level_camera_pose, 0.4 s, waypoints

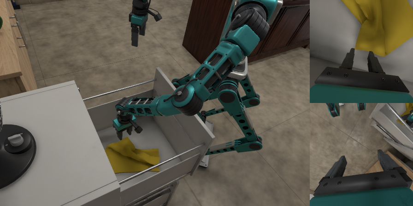R -13 576 921, 0 100 0, -28 0 -96, 94. L -47 902 589, 0 100 0, -79 0 -61, 41. Camera 1326, 8 74 66, 99 -11 0
R497644480500600500472500404094 L488726397500600500421500439041

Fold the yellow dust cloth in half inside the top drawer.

L490735397500600500421500439041
